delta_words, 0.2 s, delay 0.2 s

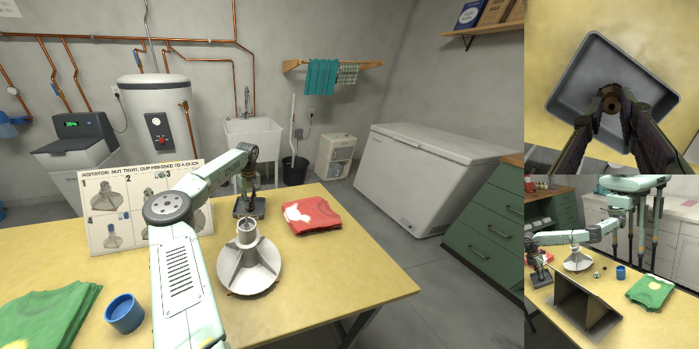R -56 515 614, 0 100 0, -86 0 -51, 22. Base. Camera 1366, 0 52 86, 100 0 0

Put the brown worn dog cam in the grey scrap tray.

R right 1 down 2 close 4 B500500500
